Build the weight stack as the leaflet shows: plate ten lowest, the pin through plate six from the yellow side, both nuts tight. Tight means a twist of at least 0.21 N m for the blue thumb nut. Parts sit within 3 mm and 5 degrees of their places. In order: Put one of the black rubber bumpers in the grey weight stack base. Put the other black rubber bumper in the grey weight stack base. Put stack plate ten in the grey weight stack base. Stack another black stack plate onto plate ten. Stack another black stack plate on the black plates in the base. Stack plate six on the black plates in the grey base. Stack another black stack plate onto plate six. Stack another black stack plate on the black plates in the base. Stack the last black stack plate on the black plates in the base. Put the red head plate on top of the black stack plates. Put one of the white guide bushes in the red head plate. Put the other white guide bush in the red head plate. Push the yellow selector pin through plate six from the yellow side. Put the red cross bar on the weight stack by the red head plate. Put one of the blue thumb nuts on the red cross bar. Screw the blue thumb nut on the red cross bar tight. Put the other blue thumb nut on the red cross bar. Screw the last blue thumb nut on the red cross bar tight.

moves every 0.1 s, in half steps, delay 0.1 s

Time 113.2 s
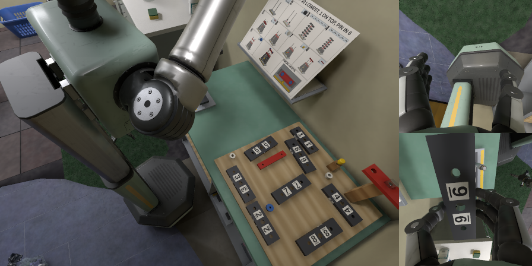C560 R509631448500600500410500457049t500457644i523524646m500523647r477524646e521544380 L365808408494598480588514545126t500576645i523426647m500426647r477426647e384664418

R464498487
R452502482
R456508485
R469516491
R485524498
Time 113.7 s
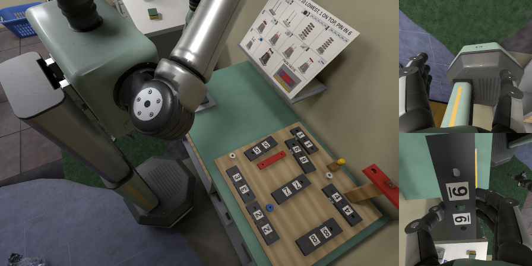C560 R498633443501600500410501457049t500457644i523524646m500523647r477524646e522544380 L365808408494598480588514545126t500576645i523426647m500426647r477426647e384664418

R497528502
R502530503e526504485
R500534504e527506486
R499540505e527514491
R499552505e528520492
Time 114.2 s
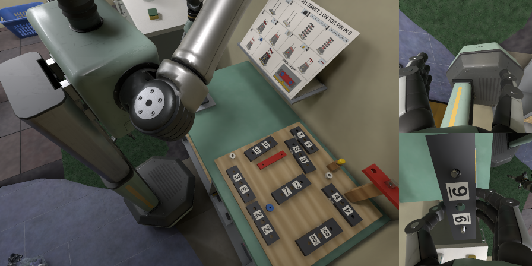C560 R498643443501600500410501457049t500457644i523524646m500523647r477524646e523550382 L365808408494598480588514545126t500576645i523426647m500426647r477426647e383664418

R500572504e527530495
R500582504e527536498
R498592504e526546501
R499592503e523544500
R498592504e521546499
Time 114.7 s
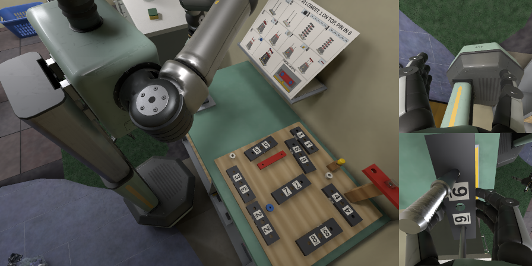C560 R498667443501600500410501457049t500457644i523524646m500523647r477524646e524564386 L365808408494598480588514545126t500576645i523426647m500426647r477426647e383664418

R498592504e516546500
R498590504e520556498
R498588504e520566495
R499586505e520568490
R500582507503500501500t500526495i500486496m500485494e521560488
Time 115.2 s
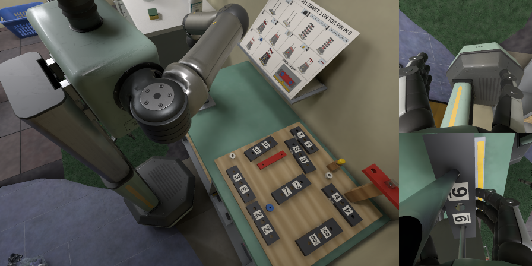C560 R499692443501600499410501457049t500457644i523523646m500522647r477524646e523584389 L365808408494598481588514545126t500576645i523426647m500426647r477426647e383664418

R501564506e521540488
R500544504e521522488
R500524504e522510489
R499510505e525504487
hold
